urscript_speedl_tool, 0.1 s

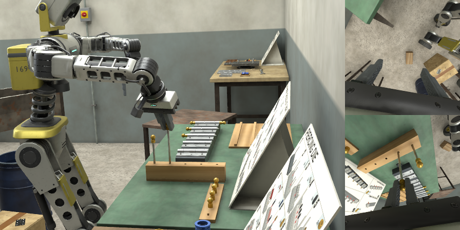R -32 340 1383, 24 85 47, -90 0 44, 13. L -185 360 2128, 0 100 0, -96 0 -26, 88. Base. Camera 511, -1 22 98, 100 5 0

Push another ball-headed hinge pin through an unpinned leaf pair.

speedl(in_tool([-0.048, 0.000, -0.077, 0.00, 0.00, 0.00]), a=5) # right
rq_move(255) # right
speedl(in_tool([0.000, 0.000, 0.000, 0.00, 0.00, 0.00]), a=5) # left
rq_move(28) # left
set_base([0.000, 0.000, 0.00])
